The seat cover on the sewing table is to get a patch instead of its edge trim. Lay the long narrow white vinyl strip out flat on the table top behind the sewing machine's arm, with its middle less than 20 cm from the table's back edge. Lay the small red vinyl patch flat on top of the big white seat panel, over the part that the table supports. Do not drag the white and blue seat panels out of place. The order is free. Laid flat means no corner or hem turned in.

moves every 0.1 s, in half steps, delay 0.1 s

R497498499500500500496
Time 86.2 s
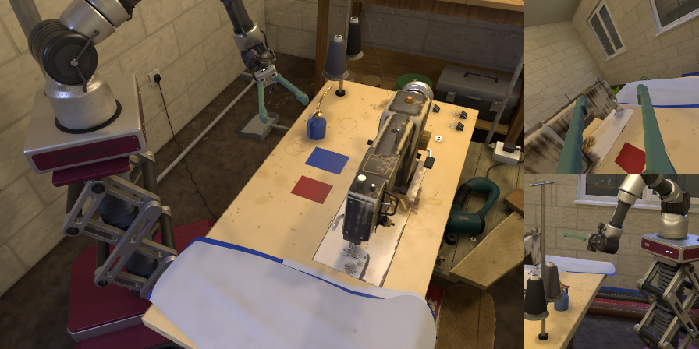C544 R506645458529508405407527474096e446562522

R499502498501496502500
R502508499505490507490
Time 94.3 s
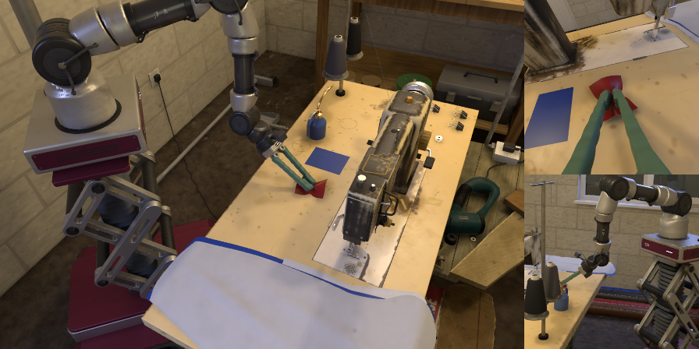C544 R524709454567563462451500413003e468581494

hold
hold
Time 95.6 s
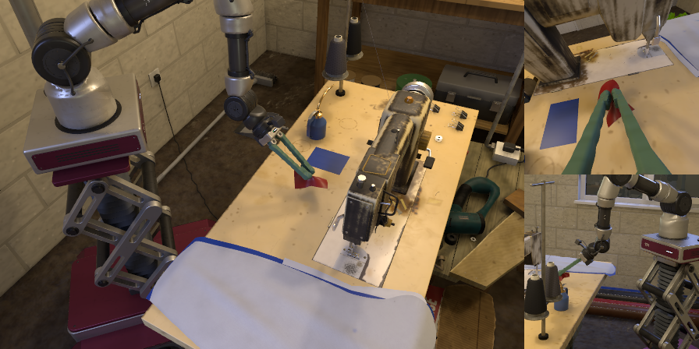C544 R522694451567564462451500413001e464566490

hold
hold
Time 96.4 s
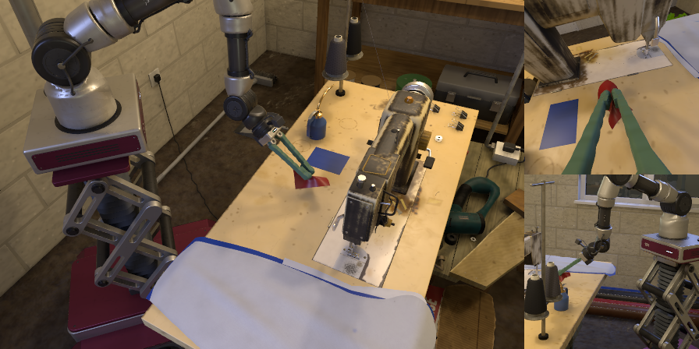C544 R522694451567564462451500413001e464566490

hold
hold
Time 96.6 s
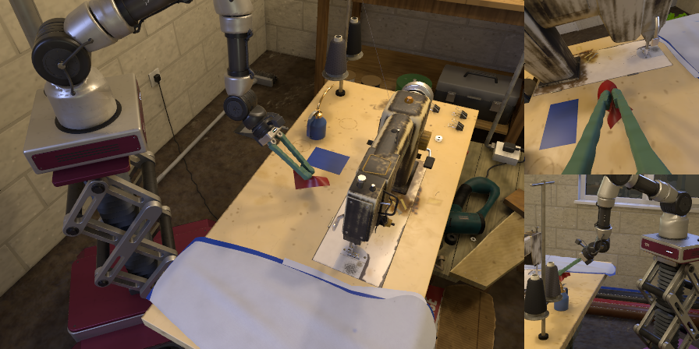C544 R522694451567564462451500413001e464566490

hold
hold
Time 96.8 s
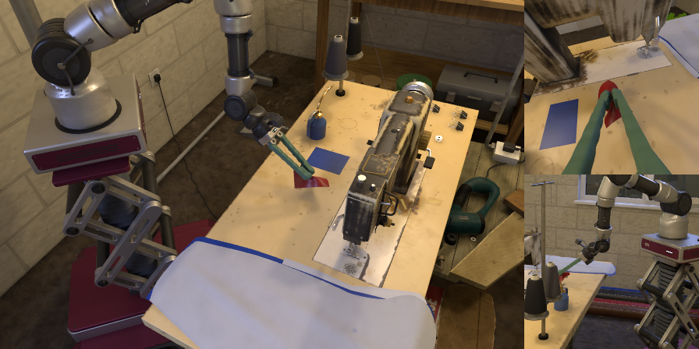C544 R522694451567564462451500413001e464566490

hold
hold
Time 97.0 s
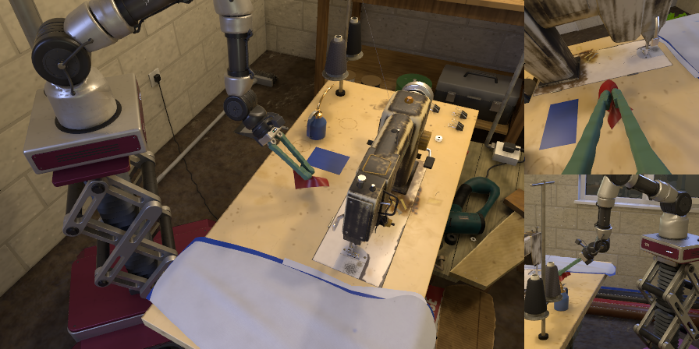C544 R522694450567564462451500413001e464566490

hold
hold
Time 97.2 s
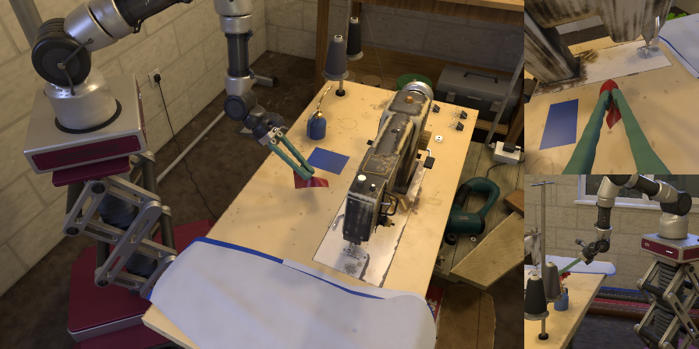C544 R522694451567564462451500413001e464566490

R489496476500504500500
R483492453500510500500
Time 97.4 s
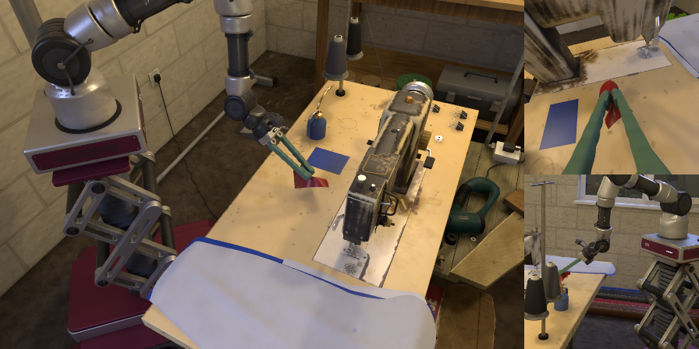C544 R522694450567564462451500413001e464566489

R475488426500516500500
R468488407500520500500e510510475
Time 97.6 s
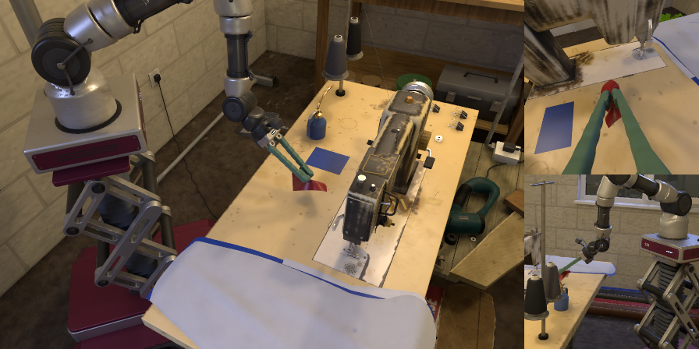C544 R520693444565564459447500415001e465565485

R464488400500522500500e511512471
R460490402500522500500
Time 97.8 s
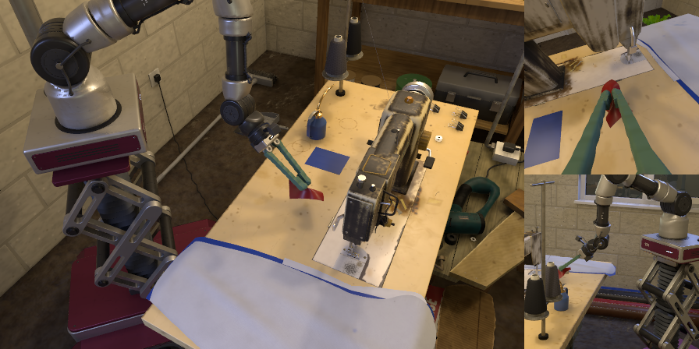C544 R516691433561564454440500420001e465564481

R457492401500524500500
R456492403500524500500
